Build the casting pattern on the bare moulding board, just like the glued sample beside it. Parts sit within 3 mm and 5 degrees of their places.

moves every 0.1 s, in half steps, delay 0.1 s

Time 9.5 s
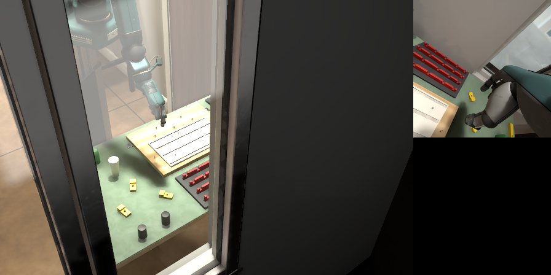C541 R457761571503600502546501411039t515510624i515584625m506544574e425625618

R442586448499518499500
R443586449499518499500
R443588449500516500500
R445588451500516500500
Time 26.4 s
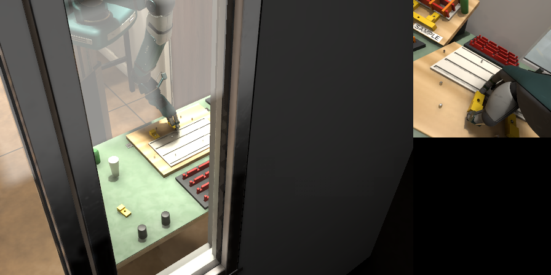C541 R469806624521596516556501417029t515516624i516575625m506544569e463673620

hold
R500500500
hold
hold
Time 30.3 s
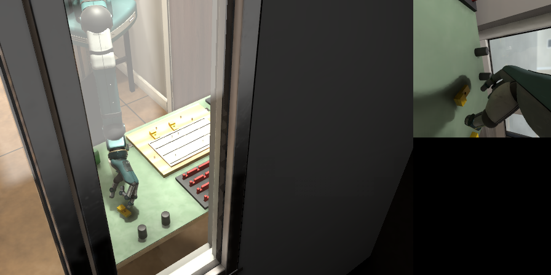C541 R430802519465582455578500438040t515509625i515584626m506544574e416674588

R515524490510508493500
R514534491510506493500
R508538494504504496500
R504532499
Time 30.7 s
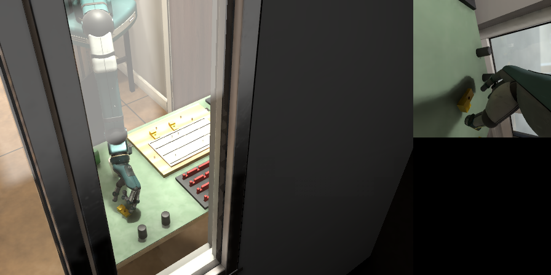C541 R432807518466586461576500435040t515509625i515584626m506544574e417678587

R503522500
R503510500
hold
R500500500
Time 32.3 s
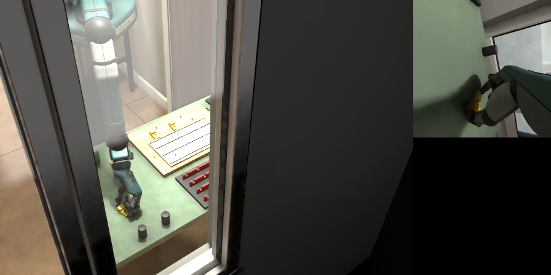C541 R433812517467586461576500434029t515515625i515575626m506544574e417684587

R499500499508512491500m500500497
R496498496517524483500
R496498493522534474500
R496498493525544469500
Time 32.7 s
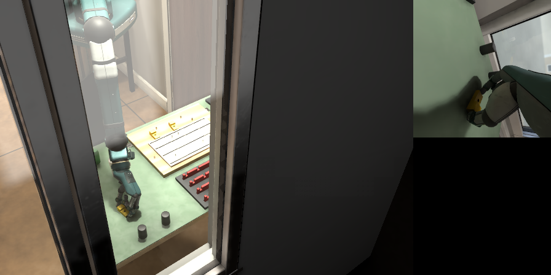C541 R432812517471592472567499426029t515515624i515575625m506544569e416683587

R496498493524550464500
R494498494520552463500
R493498496515552465500
R493500499511552463500
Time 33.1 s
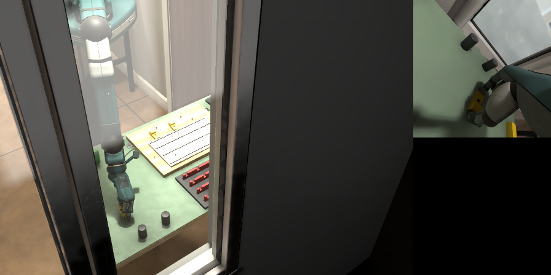C541 R432812517490599496536500407029t515515624i515575625m506544569e414682586

R493500499505552463500
R492502500504552462500
R492502503500552460500
R492502503495550459500
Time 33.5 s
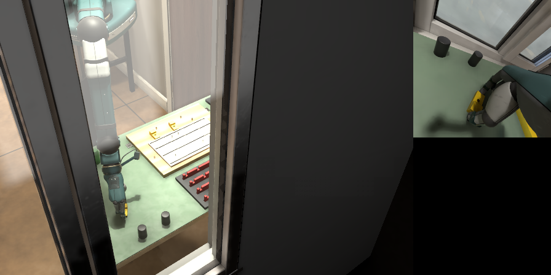C541 R432812517517599499498500400029t515515624i515575625m506544569e412683586

R492502503493548459500
R493504504488546458500
R494504506487536462500
R496500504488526472500
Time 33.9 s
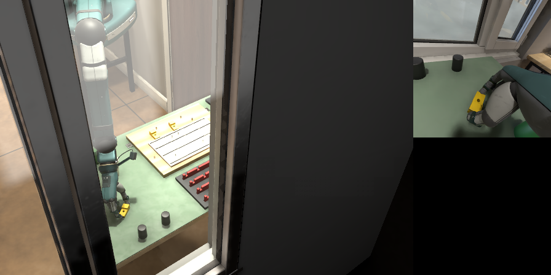C541 R431812517540590486467500405028t515516624i515574625m506544569e410685586

R497484503493514484500
R500462506
R507436518500498500500
R517422534501494501500
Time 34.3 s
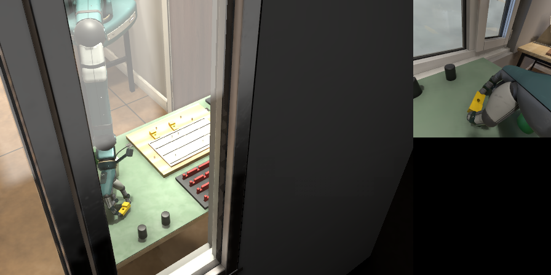C541 R431808518550583476456500410028t515516624i515574625m506544569e410683586

R532436559500490503500
R543460582500486503500
R549482593501484504500
R550494597503482503500
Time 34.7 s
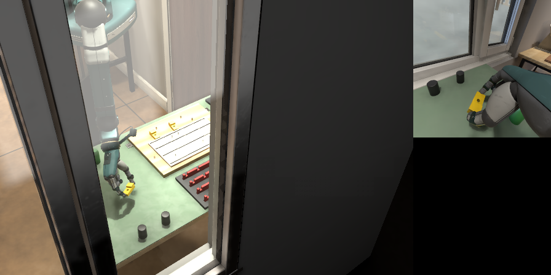C541 R437795532550584479463499407029t515515624i515574625m506544569e415666589

R552498599503482503500
R552500599501480504500
R552500599501478504500
R553500597501478504500
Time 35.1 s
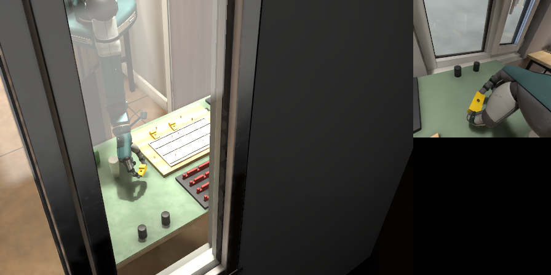C541 R447795553549586487476499403029t515515624i515574625m506544569e424663593

R553500597503478503500
R552502599500476503500
R553502600500474503500
R552500599501474504500
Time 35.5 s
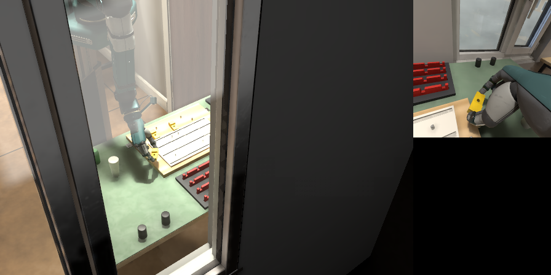C541 R456795574549587495492499400029t515515624i515574625m506544569e436663598

R552500599501472504500
R552500599500472503500
R552500599501470501500
R552500599500470503500
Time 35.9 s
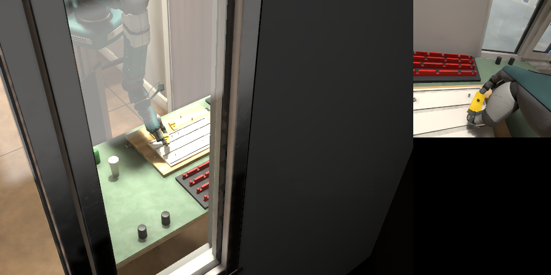C541 R466795594546589505513499401029t515515624i515574625m506544569e448664607

R553500600500468503500
R553500600500466503500
R552500601500466503500
R550502600500464503500
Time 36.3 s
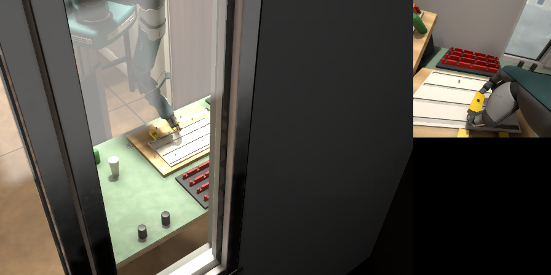C541 R476795615541590515536500407029t515515624i515574625m506544569e461664620

R552508599500464503500
R547518592500468503500
R533534566500476500500
R519542538500488500500
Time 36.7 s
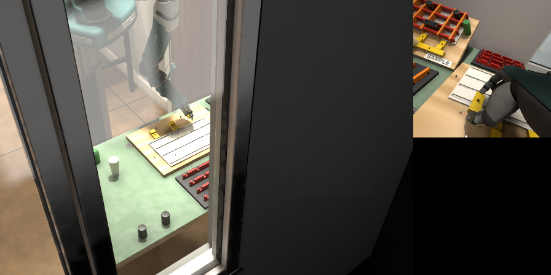C541 R485798635534591524557500418029t515515624i515574625m506544569e470668634

R509530517
R503510506500498500500
R501500501
hold
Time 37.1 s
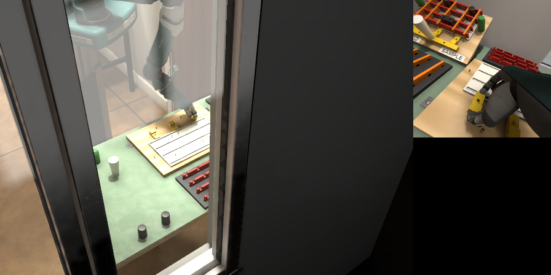C541 R486803638533591525560500420029t515515624i515574625m506544569e472672635

hold
R499502499501502499500
R500504497
R500506497501502501500
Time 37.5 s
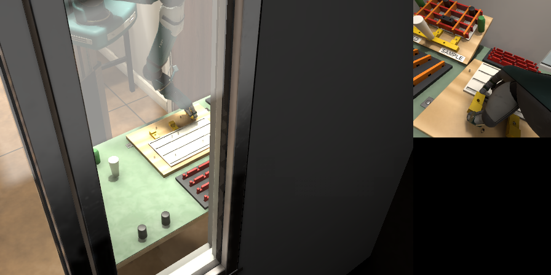C541 R486803638534591525560500420029t515515624i515574625m506544569e472672635

R499508499
R500510500
R500510500
R500510500
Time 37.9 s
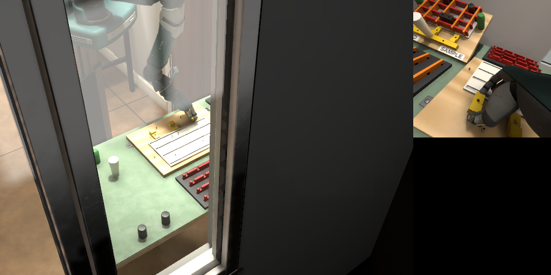C541 R486805638533591526559501420029t515515624i515574625m506544569e472674635

R500510500
hold
R500500500
R500500500500500500500
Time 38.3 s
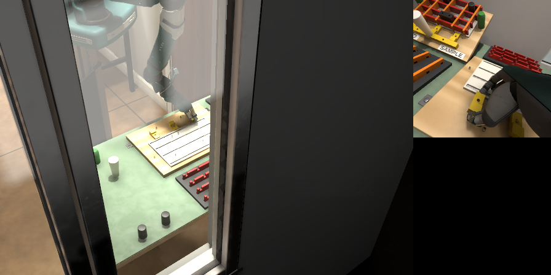C541 R486806637534591525559500420029t515515624i515574625m506544569e472675635

hold
hold
hold
hold
R499500501m500500499
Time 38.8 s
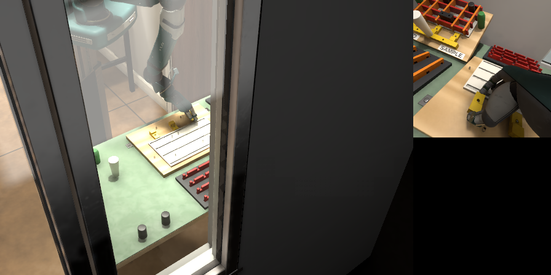C541 R486806637534591525559500420029t515515624i515575625m506544569e472675635

Rt500502500i500498500
Rt500499500i500501500m500500501
Rt500497500i500502500m500500501
R500496500t500495500i500504500
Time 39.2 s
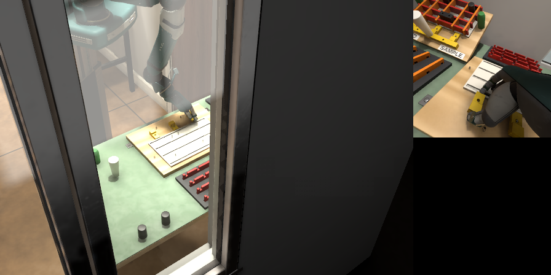C541 R486806638534591525559500420030t515515624i515576625m506544569e472675635

R500484500t500490500i500512500m500500501
R500472500t500493500i500510500m500500503
R500464500m500500504
R500464500
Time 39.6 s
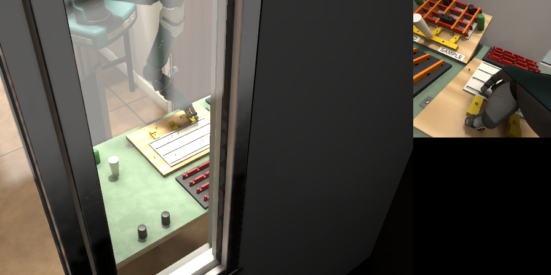C541 R486802638534591525559500420043t514506624i515587626m506544571e472670635

R503478500m500500502
R501492501
hold
R500500500
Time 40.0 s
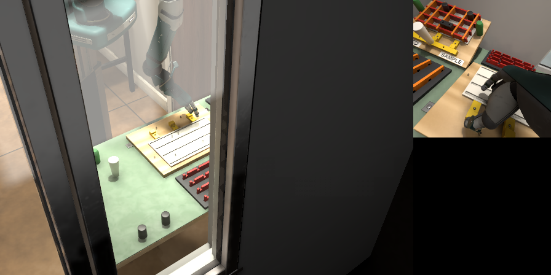C541 R486798638534591525560500420044t515506624i515587625m506543574e471667636

Rt501501500i500501500
Rt511508502i501510499m500500506
Rt541529496i504528492m498510532
Rt555553480i507541484m497553551
Rt541570462i509542476m498597528
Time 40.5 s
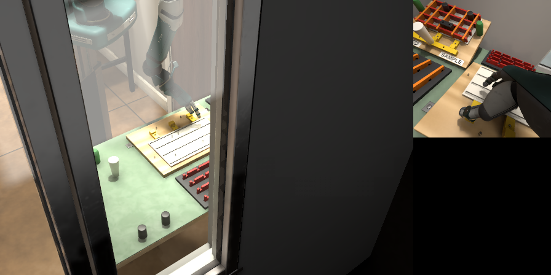C541 R486798638534591525559500420039t555531621i518614619m504555610e471667636

Rt502572453i508525483m500597493
hold
Rt485523483i502505495m501513491
Rt494503500i497492507m500493506
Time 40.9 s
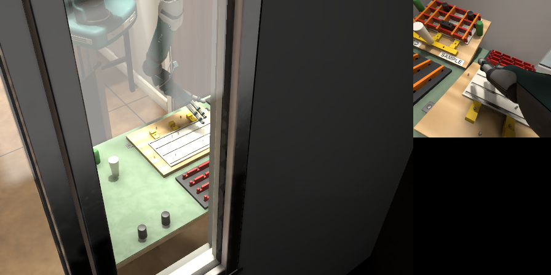C541 R486798638534591525559500420030t562599576i526639602m504650605e471667636

Rt497486510i491463524m499454521
Rt489471514i491430527m500412500
Rt477459507i496421514m502412467
Rt468457495i499447502m503445453
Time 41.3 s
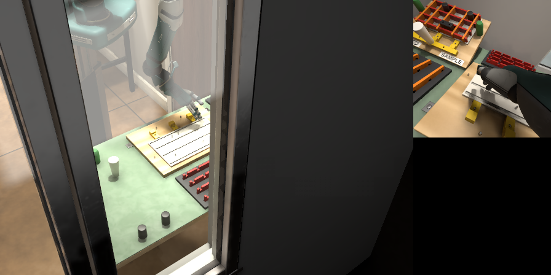C541 R486798638534591525560500420000t546576589i517576629m504561610e471667636

Rt475469493
Rt488485496
Rt494494499i500496499m500499494
R500498500t497498499i500496499m500500495
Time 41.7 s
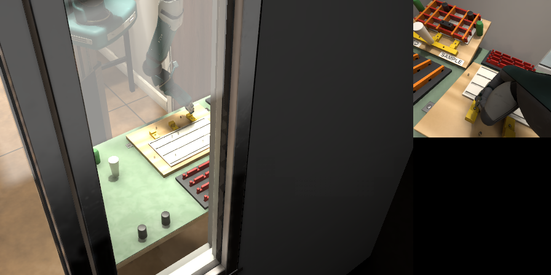C541 R486798638534591525560500420000t524546582i517552626m506544579e471667636

R494488497497496503500t498498499
R487478496492492509500t499499498
R480480494487484513500
R474492492485480518500
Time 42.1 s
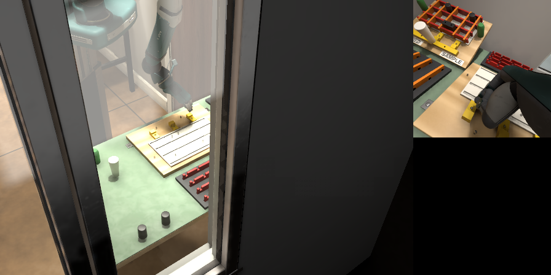C541 R484795637529593523563500422000t522544581i517548625m506544574e470663635

R470500490483476523500
R470502490482474521500
R469506492483474520500
R470508490485474521500
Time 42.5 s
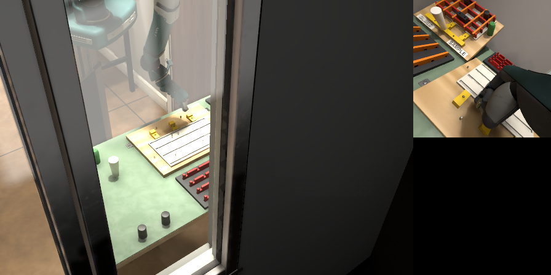C541 R478795635512598514576500435000t522544580i517548625m506544574e467659633

R472514492486474520500
R472522492487476518500
R480534494492482514500
R490542496496490507500
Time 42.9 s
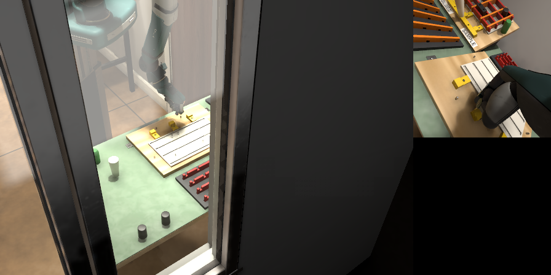C541 R471799632496600505586506449000t522544580i517548625m506544574e466659631

R496538499
R497526500
R500512500500500500500
hold
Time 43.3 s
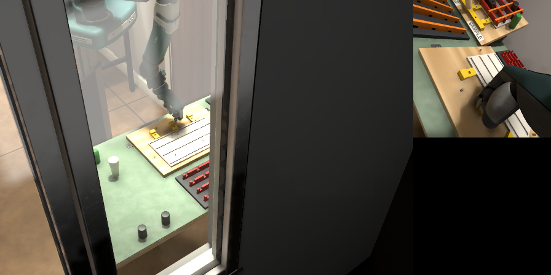C541 R470806632494600503587507451000t522544580i517548625m506544574e468667629

hold
R496500496500502500500
R491500494
R491500494500502500500
R494500494500502500500
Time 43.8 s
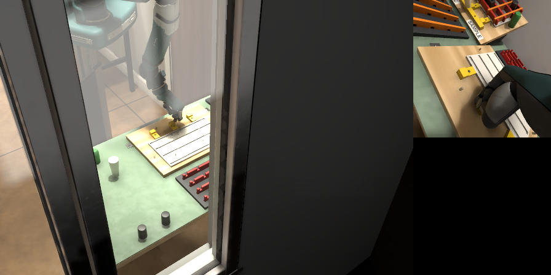C541 R469806631494600503587507451000t522544580i517548625m506544574e467667628

R496500496
hold
R501500501
R504498504
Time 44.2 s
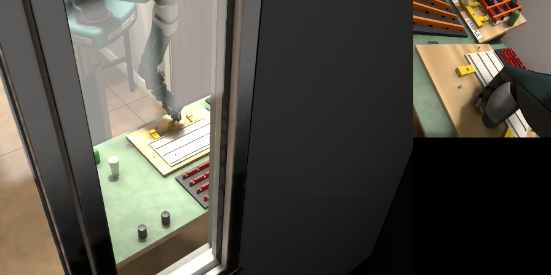C541 R469806631494600503586507450000t522544580i517548625m506544574e467667628

R504492504500498500500
R503482503
R503468500
R503456500
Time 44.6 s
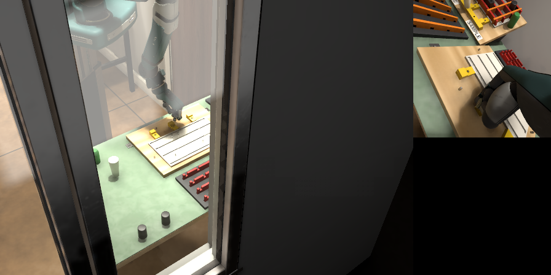C541 R469804632494600503587507451000t522544580i517548625m506544574e467665629

R501452501
R500454500
R500472500
R500490500
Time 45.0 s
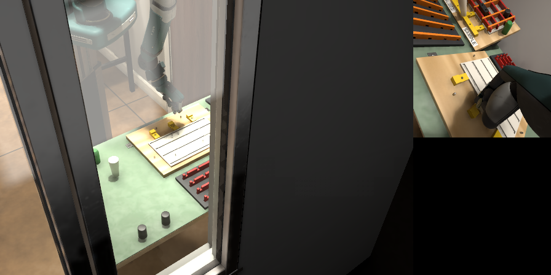C541 R470795632494600503587507451000t522544580i517548625m506544574e464655630

hold
hold
hold
Rt499500508i499508502m500500504
Rt498492529i500526504m499505522
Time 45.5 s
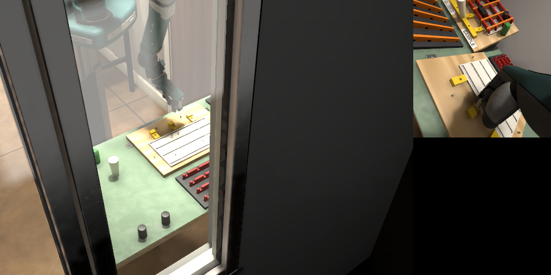C541 R470794632494600503587507451000t521544582i517550625m506544575e464653631

Rt495468543i502544503m499528544
Rt495449533i503543499m499554544
Rt496455514i507532495m501551526
Rt498472500m501535507
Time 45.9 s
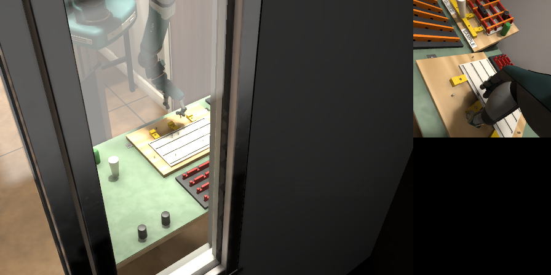C541 R470794632494600503587507451079t516500625i520598627m505590626e464653631

Rt500488498m501516500
Rt500495499
hold
R501500496t500510501i501497499m501495499
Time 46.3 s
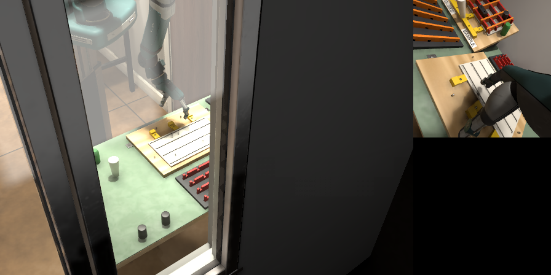C541 R470794632494600503587507451096t515488623i523601626m506606626e464653631

R515500476500506500500t500511501i500491499m501489499
R531500449501512499500t500514501m500489500
R545500426501516499500t500512500i500489500m500487500
R553500409501518496500t500512500i500487500m500488500
